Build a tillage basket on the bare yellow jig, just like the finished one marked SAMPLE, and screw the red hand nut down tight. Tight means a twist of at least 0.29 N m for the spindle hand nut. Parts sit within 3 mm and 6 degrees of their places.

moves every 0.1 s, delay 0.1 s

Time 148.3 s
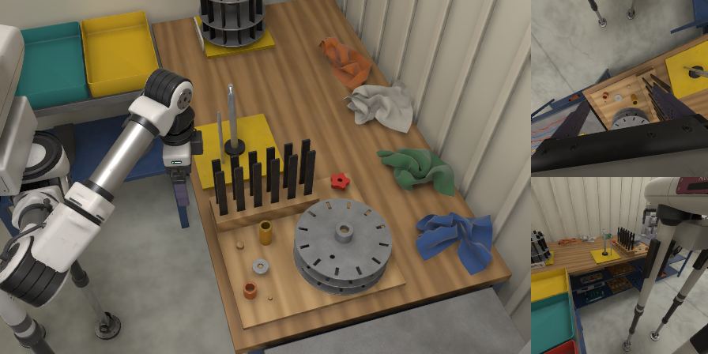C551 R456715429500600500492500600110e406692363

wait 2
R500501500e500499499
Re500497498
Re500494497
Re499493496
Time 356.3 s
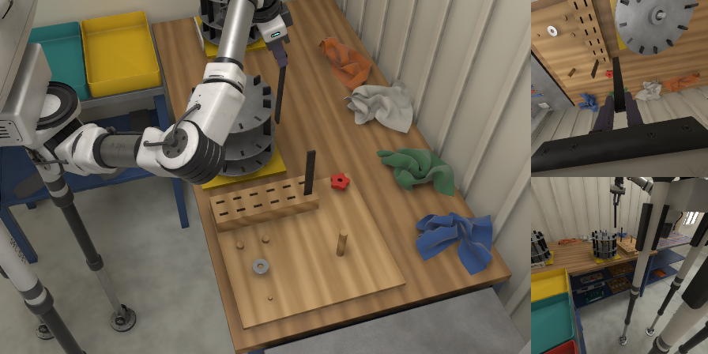C551 R505689491526596510467499594019e467672409

R475504513501477497500e495500491
R475505516502477497500e499505495
R476508518502478498500
R482512515502481499500
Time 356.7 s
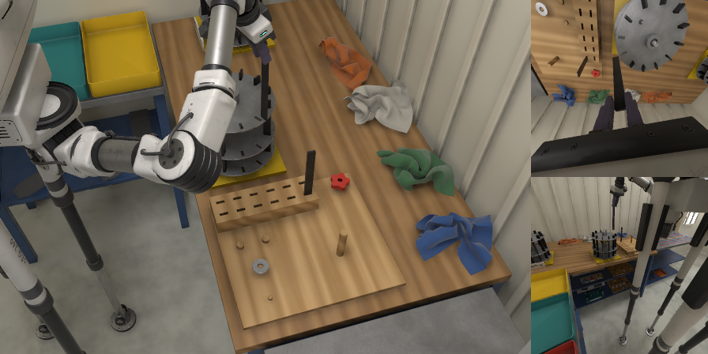C551 R495691497526594520439499579019e465674405

R488514510502486499500
R494510505501492499500
hold
hold
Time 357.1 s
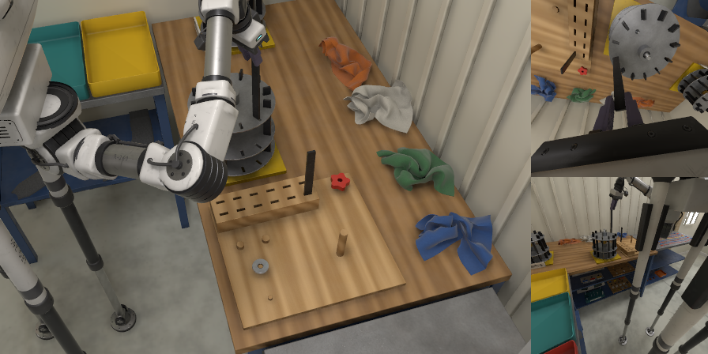C551 R490696500523594526426499568019e467680405

hold
R502499500
R503499500
R502502501
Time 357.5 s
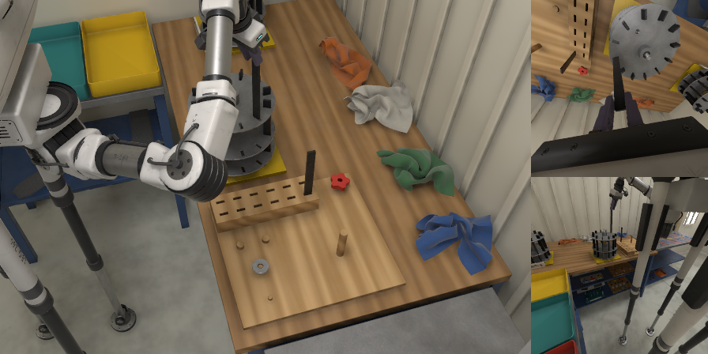C551 R491696501523594526426499568019e467680405

R501505501
R500507500
R500506499
hold
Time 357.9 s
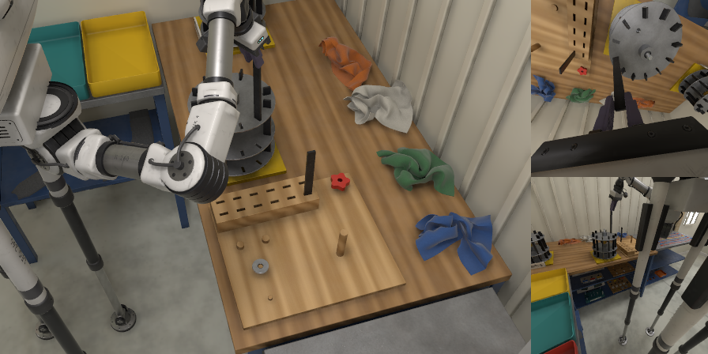C551 R491698501523594526426499568019e468681405

R499501500
hold
hold
R499503500
R499508500499500500500
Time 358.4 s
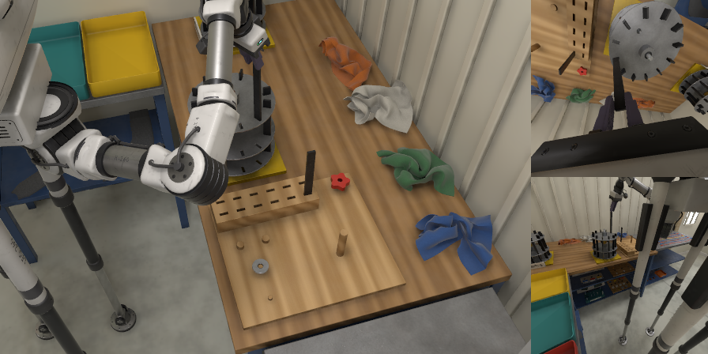C551 R491699501523594526427499568019e468682404

R499517500
R500523500
R500527500
R499527500
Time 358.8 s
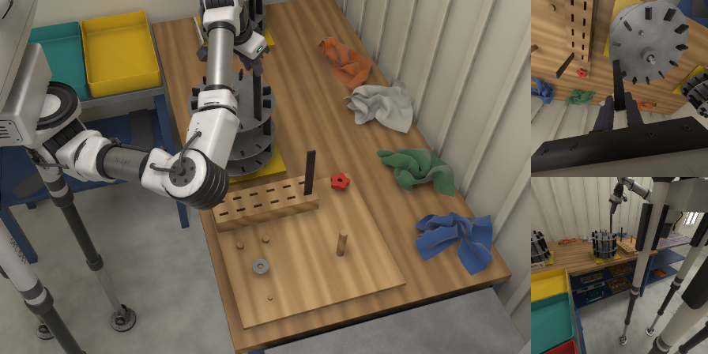C551 R491705501524594526427500568019e468685403

R499528500
R500527499
R500522499
R499516499
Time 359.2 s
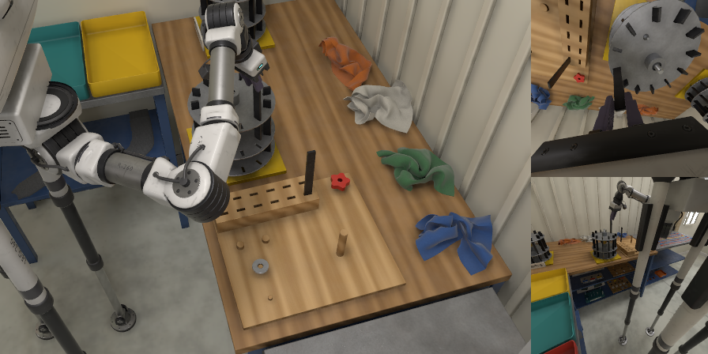C551 R491715501524594526427500568019e468691401

R499511500
R500508500
R500504500
hold
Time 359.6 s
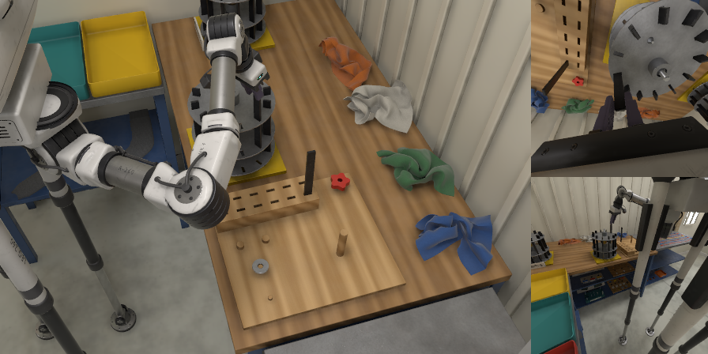C551 R491722501523594525427500568019e468693401

hold
R499509500
R499519500
R500527499
